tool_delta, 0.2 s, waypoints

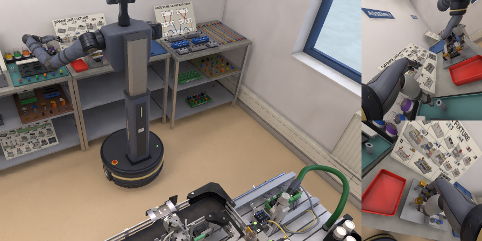R -607 1159 2047, 1 100 0, -41 0 91, 10, tips 11 30 125, 18 64 126, 7 45 69, -10 42 62, -21 41 55. L -853 1104 2039, 33 86 38, -56 50 -66, 96, tips 15 12 123, 21 -106 124, 4 -106 125, -13 -107 122, -28 -104 102. Base. Camera 1247, 5 65 76, 100 -8 0

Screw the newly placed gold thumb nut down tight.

R500500500500500500490t503499500i497500500m500500499r500500500l500500500 L500500500 B500500500
